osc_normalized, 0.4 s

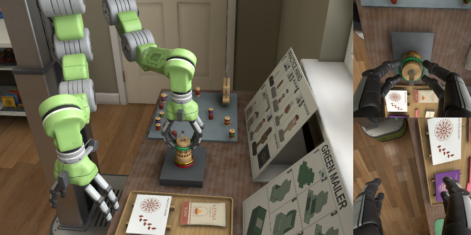R 200 -564 134, 0 1 -100, 98 -20 -1, 126, tips 18 -74 147, 18 74 147, -18 74 147, -18 -74 147. L 402 -260 111, 0 0 -100, 100 0 0, 45, tips 19 29 146, 18 -31 146, -18 -30 146, -18 29 146. Base. Camera 533 -1164 771, -14 84 -53, 99 13 -5

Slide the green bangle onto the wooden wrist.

[0.000, 0.000, 0.000, 0.000, 0.000, 0.000, -1.00, 0.000, 0.000, 0.000, 0.000, 0.000, 0.000, 0.000, 0.000, 0.000, 0.000, 0.000, 0.000, -0.003, 0.000, -0.243, 0.000, 0.000, 0.000, 0.52, 0.000, 0.000, 0.000, 0.000, 0.000, 0.000, 0.000, 0.000, 0.000, 0.000, 0.000, 0.000, 0.000, 0.000, 0.000]
